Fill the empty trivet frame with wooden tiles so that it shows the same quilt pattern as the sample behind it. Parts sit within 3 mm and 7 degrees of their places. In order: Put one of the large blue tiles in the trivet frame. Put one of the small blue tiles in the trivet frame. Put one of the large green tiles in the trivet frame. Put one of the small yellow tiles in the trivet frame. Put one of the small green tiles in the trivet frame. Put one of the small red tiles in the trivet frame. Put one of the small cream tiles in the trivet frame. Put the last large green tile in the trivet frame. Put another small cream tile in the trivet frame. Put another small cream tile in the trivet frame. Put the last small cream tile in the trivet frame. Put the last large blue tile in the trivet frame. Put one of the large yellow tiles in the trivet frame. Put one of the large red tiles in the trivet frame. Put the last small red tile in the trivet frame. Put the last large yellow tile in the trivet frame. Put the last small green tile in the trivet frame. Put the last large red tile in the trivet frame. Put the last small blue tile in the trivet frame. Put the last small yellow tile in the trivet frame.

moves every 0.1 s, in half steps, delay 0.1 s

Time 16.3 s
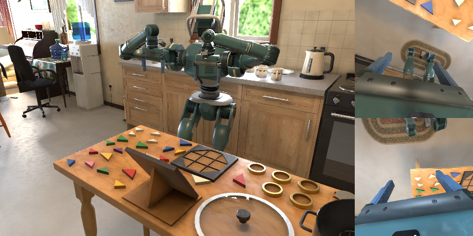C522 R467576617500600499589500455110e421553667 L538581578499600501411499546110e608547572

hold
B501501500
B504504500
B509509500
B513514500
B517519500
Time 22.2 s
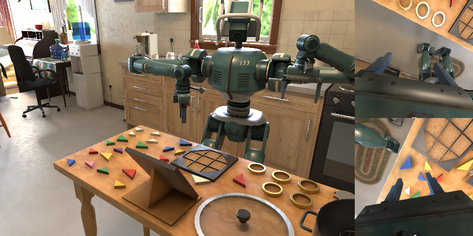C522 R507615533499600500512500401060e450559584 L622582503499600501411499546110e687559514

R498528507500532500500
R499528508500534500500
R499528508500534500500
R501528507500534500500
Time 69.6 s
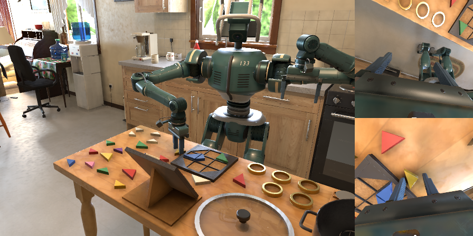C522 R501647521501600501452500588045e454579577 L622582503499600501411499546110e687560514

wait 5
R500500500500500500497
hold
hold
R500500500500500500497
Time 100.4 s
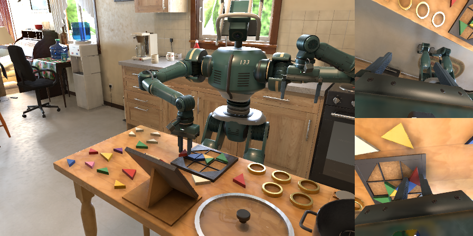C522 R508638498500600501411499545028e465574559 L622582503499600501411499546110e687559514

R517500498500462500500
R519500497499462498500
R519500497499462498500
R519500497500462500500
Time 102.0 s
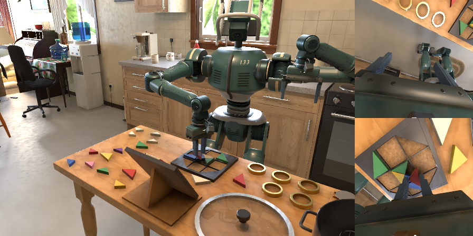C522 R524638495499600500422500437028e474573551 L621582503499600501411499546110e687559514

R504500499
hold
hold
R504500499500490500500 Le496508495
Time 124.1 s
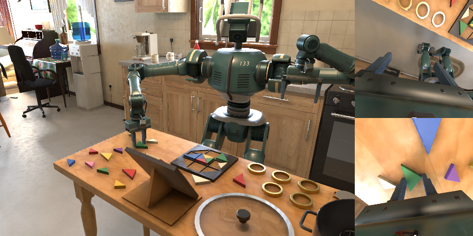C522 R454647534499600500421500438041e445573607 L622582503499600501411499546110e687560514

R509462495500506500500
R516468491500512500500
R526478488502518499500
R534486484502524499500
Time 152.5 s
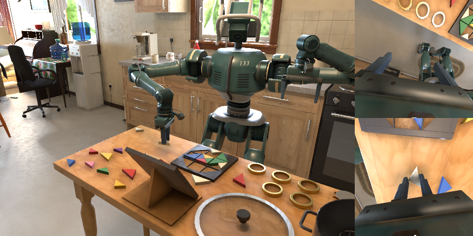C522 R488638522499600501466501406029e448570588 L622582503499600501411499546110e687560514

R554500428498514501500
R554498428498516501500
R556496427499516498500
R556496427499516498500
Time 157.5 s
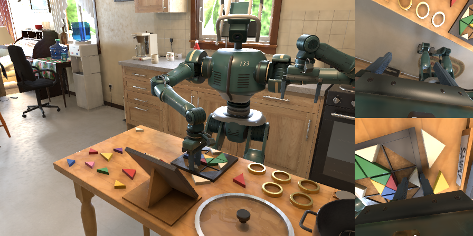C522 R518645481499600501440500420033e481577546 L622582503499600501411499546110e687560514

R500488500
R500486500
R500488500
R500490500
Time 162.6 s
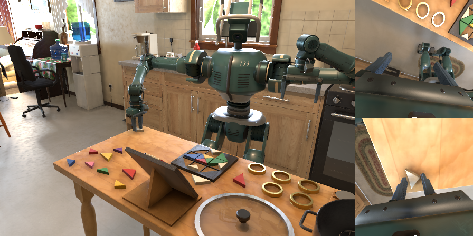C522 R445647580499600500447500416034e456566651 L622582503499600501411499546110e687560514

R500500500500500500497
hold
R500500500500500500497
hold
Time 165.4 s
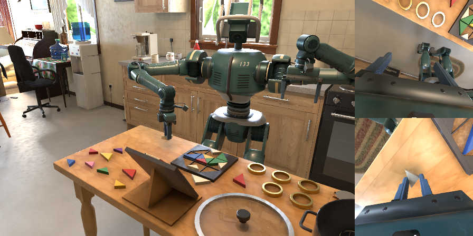C522 R491638534499600500541500409028e446569597 L622582503499600501411499546110e687560514

R562502437500462500500
R564500436500462500500
R562498435497462500500
R555500441497466500500
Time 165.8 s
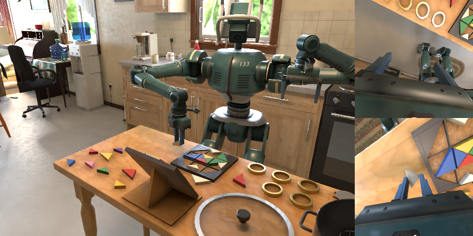C522 R505638520500600500565500424028e452571577 L622582503499600501411499546110e687560514

R547504451500470500500
R536508463500478500500
R524510476499486498500
R511512488
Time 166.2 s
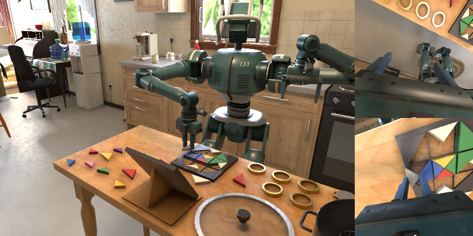C522 R514639511499600500579500438028e460572564 L622582503499600501411499546110e687560514

R502510496500498500500
R498508501
hold
R500502500
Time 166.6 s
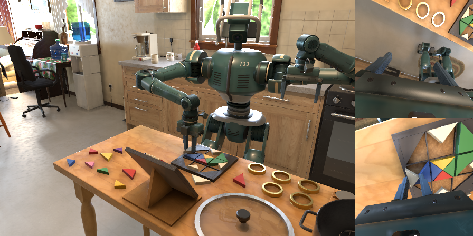C522 R515641510500600500580500440028e462573563 L622582503499600501411499546110e687560514

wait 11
R499502498
R500504497
R502508499
R500510500
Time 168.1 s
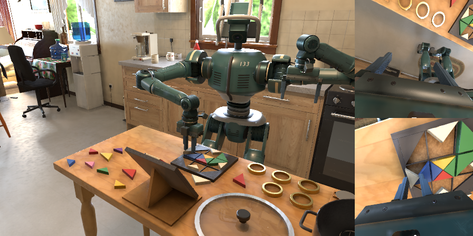C522 R515642510500600500580500440028e462573563 L622582503499600501411499546110e687560514

R500510500
R500508500
R500506500
hold
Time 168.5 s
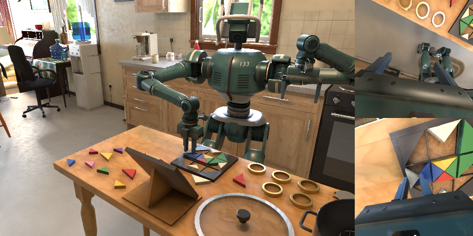C522 R515644510500600500580500440028e462574562 L622582503499600501411499546110e687560514

hold
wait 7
R500500500500498500503
hold
hold
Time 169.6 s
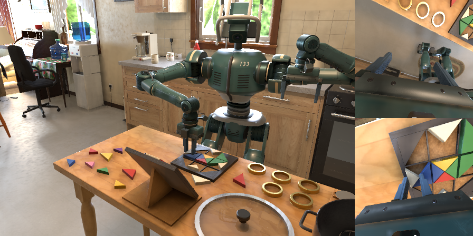C522 R515644510500600500580500440029e462574562 L622582503499600501411499546110e687560514

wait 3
R500498500
R501494502
R501490502
R500486500e500488500
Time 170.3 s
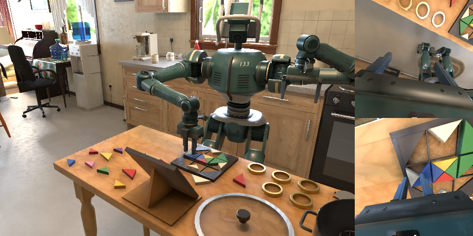C522 R515643510500600500580500441031e462574562 L622582503499600501411499546110e687560514

R500486500
R500492500
R500496500
hold
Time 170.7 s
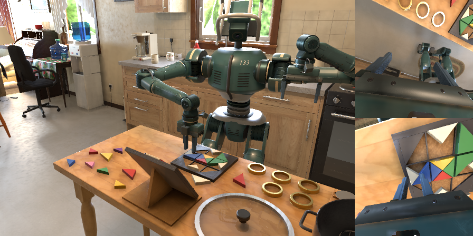C522 R515641510500600500580500441031e462572563 L622582503499600501411499546110e687559514

hold
hold
R494496500500506500522
R486490499500512500500
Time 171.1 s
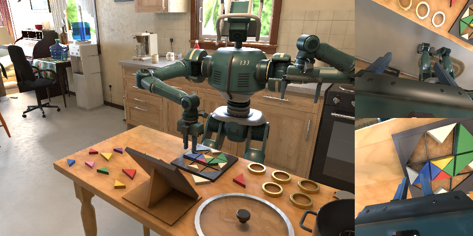C522 R515640510500600500580500441031e462572563 L622582503499600501411499546110e687559514

R477490499500518500500
R470494499500524500500
R462498499500530500500
R455498497500534500500
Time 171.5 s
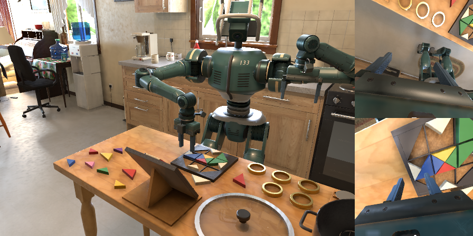C522 R510639509500600500572500431053e460571565 L622582503499600501411499546110e687559514

R453500498500536500500
R453500498500536500500
R453500498500536500500
R453500498500536500500
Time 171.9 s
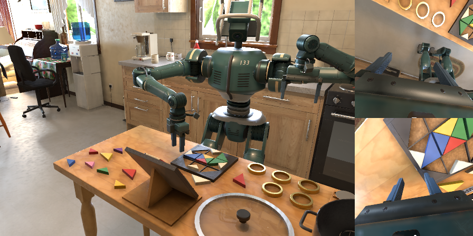C522 R500639509500600500551500414053e456571570 L622582503499600501411499546110e687559514

R453502498500538500500
R456500499500538500500
R456500499498536501500
R456498499498536501500
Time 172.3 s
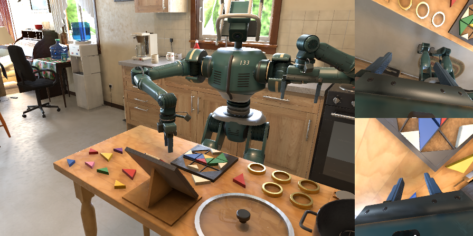C522 R490639509500600500525500403053e454571574 L622582503499600501411499546110e687559514

R453498498500536500500
R453498498500536500500
R453500498501536502500
R456502499500536500500
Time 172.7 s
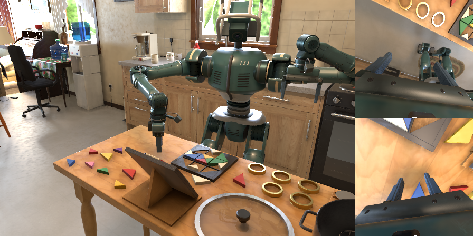C522 R480638508499600499498499400053e452571578 L622582503499600501411499546110e687559514

R455502497500536500500e495496510
R452500497500536500500
R455498497500536500500
R456502499500536500500
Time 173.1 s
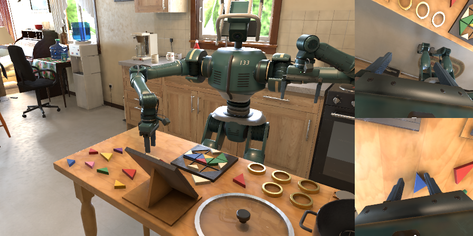C522 R470638508499600500471500404053e451571580 L622582503499600501411499546110e687559514

R460506497500532500500
R466510498500526500500
R476518497500520500500
R483526499500514503500
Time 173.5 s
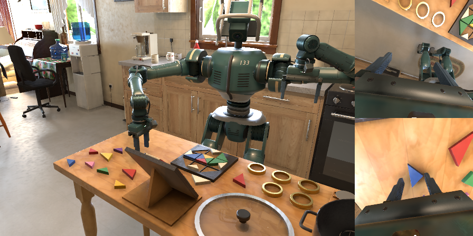C522 R461640507500600500449500414053e451572582 L622582503499600501411499546110e687559514

R492528499
R497526500500502500500
R500520500
R500514500
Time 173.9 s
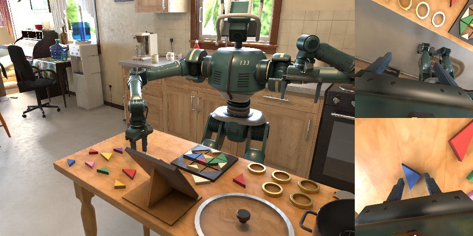C522 R459645507499600501444500417053e451574581 L622582503499600501411499546110e687559514

hold
hold
hold
hold
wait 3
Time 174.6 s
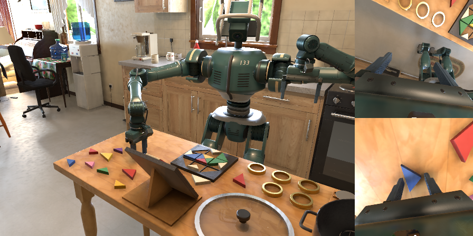C522 R459647507499600501444500417053e451575581 L622582503499600501411499546110e687559514

R500502500500500500497
hold
R500502500500500500497
hold
R500500500500500500497
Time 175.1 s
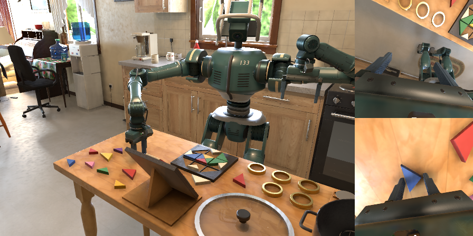C522 R458647507499600500444500417048e451575581 L622582503499600501411499546110e687559514

hold
R500500500500500500497
hold
R500500500500500500497
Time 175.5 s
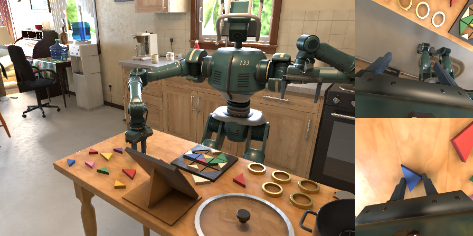C522 R458647507499600500444500417042e451575581 L622582503499600501411499546110e687559514

hold
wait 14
R500482500
R501466502
R504460499500494500500
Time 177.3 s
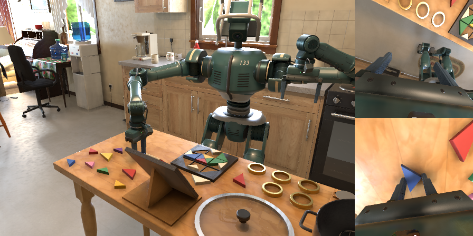C522 R458645507499600500444500417041e451574581 L621582503499600501411499546110e687559514

R506466498500488500500
R514474495500482500500
R520484496500476500500
R526492493500468500500
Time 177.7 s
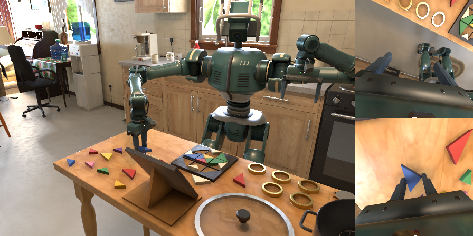C522 R461638507499600500453500412041e451572581 L621582503499600501411499546110e687559514

R529498493500464500500
R533500495500462500500
R533500495500462500500
R532500494500462500500e505494488
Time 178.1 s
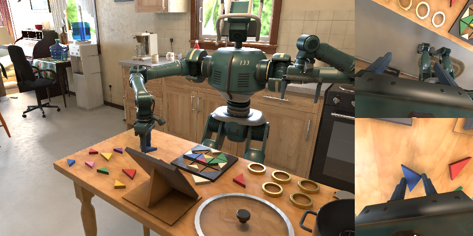C522 R468638505499600500478500403041e451571579 L622582503499600501411499546110e687559514

R532500494502462499500
R529498493500462500500
R530500492500462500500
R533500492500464500500
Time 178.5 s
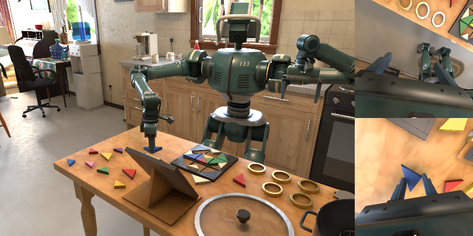C522 R474637504499600500507500400041e453571576 L621582503499600501411499546110e687560514

R533500492500462500500
R532500494500462500500
R530500495500462500500
R530500495500462500500
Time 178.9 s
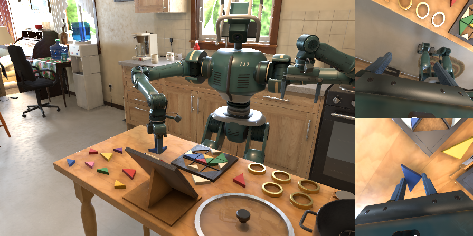C522 R482638502499600500535500406041e455571573 L621582503499600501411499546110e687560514

R529502493500464500500
R530502492500462500500
R530502492500462500500
R532500494500462500500
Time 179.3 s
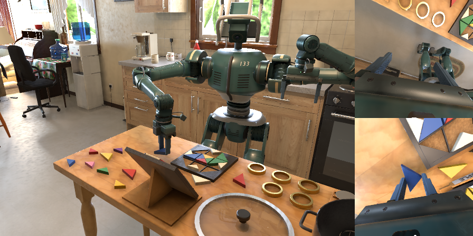C522 R488638501499600499560500420041e457571570 L622582503499600501411499546110e687560514

R532500494500464500500
R532500494500464500500
R532502494502462499500
R532502494502462499500
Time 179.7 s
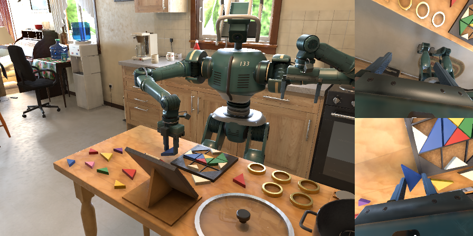C522 R495638500499600499580500440041e459571566 L622582503499600501411499546110e687560514

R532500494500462500500
R529498493500462500500
R529500493500462500500
R530500495500462500500
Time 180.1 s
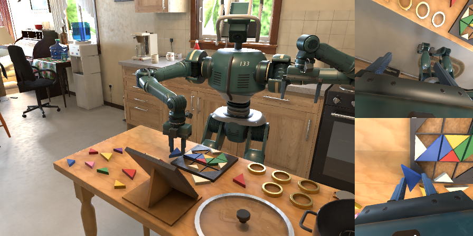C522 R502638498500600500594500465041e462572562 L622582503499600501411499546110e687560514

R531500496500462500500e512492487
R531498496500464500500
R532498494499464498500
R527502495500466500500
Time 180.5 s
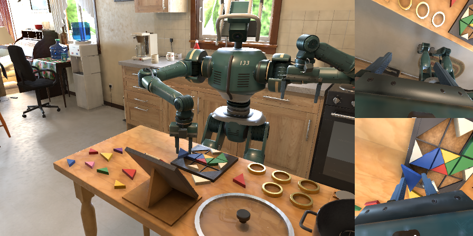C522 R509638498500600499600500493041e465571559 L622582503499600501411499546110e687559514

R524504495500472500500
R517506495500480500500
R510510496500486500500
R504510499
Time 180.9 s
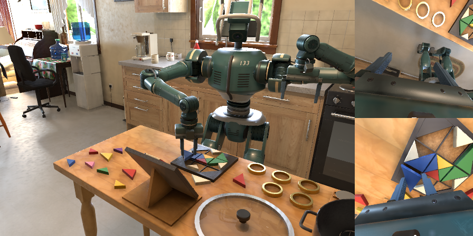C522 R513639497500600499599500512041e468571556 L622582503499600501411499546110e687560514

R502510499500498500500
R500508500
hold
R498502501
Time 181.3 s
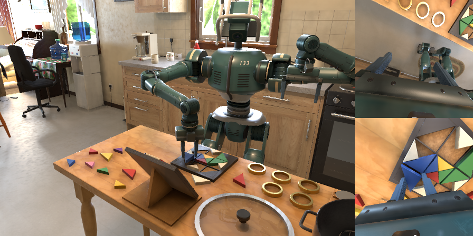C522 R514641497500600499599500514041e468572555 L622582503499600501411499546110e687560514

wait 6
R502500499
R502502499
R502504499
R502508499500498500500
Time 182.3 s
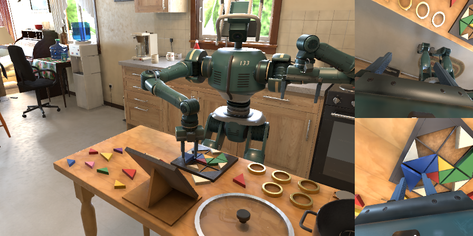C522 R514641497500600499599500514041e469573555 L622582503499600501411499546110e687560514

R500510500
R500512500
R500510500
R500506500
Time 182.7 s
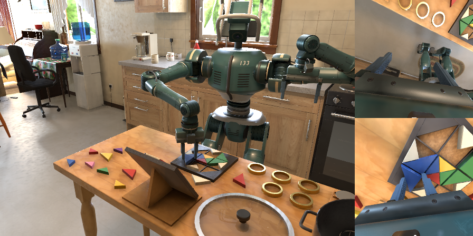C522 R514643496500600500599500515041e469574555 L622582503499600501411499546110e687560514

hold
hold
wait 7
R500500500500500500504
hold
